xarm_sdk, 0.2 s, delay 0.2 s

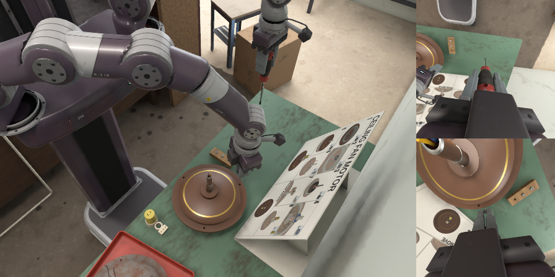R 460 143 84, -1 0 -100, -88 48 1, 7. L 361 370 271, 0 0 -100, 5 100 0, 33. Base. Camera 679 -282 865, -38 47 -80, 78 63 0
right.set_servo_cartesian([459.6, 143.2, 84.4, 179.4, -0.1, -118.9])
right.set_gripper_position(67)
left.set_servo_cartesian([361.4, 370.0, 270.6, -179.9, 0.1, 176.9])
left.set_gripper_position(300)
base.move(0.0, 0.0, 0.0)

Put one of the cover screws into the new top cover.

right.set_servo_cartesian([471.2, 134.2, 75.1, 179.8, 0.1, -119.4])
right.set_gripper_position(0)
left.set_servo_cartesian([361.2, 370.0, 270.9, -179.8, 0.1, 176.9])
left.set_gripper_position(212)
base.move(0.0, 0.1, 0.0)
